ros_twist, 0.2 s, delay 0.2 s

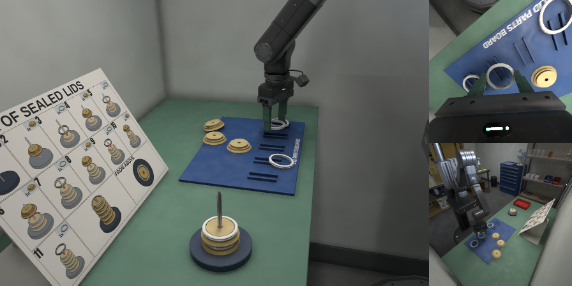R 546 -159 815, 0 0 -100, 42 91 0, 62. Base. Camera 386 800 1226, 31 -84 -44, -94 -33 -4

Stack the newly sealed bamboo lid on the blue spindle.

twist: {linear: {x: 0.116, y: 0.137, z: -0.001}, angular: {x: 0.03, y: -0.02, z: 0.29}}
gripper: {position: 0.052}
cmd_vel: {linear: {x: 0.000, y: 0.000}, angular: {z: 0.00}}
